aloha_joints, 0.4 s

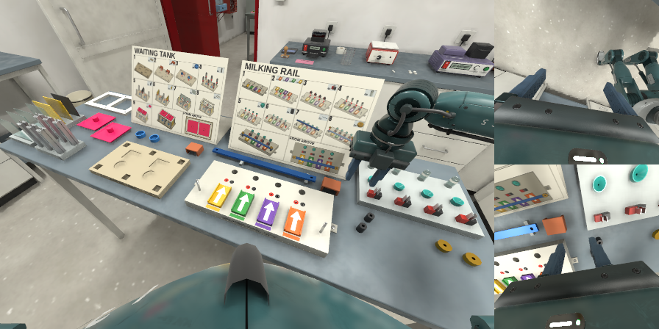R joints 99 63 -103 110 -87 84 68, 428 -291 101, 0 1 -100, -37 -93 -1, 46. L joints 94 115 -72 127 -78 109 3, 217 471 206, 0 0 -100, -19 -98 0, 110. Torso joints 402. Base. Head 0 45. Camera 110 0 472, 70 0 -71, 0 -100 0
[1.642, 2.001, -1.257, 2.209, -1.364, 1.894, 0.044, 1.00, 1.735, 1.093, -1.799, 1.915, -1.522, 1.461, 1.188, 0.42, 0.402, 0.000, 0.000, 0.000, -0.002, 0.791]

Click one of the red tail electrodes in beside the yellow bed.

[1.640, 2.003, -1.262, 2.211, -1.368, 1.889, 0.042, 1.00, 1.720, 1.205, -1.848, 1.829, -1.551, 1.422, 0.994, 0.42, 0.404, 0.000, 0.000, 0.000, -0.002, 0.791]
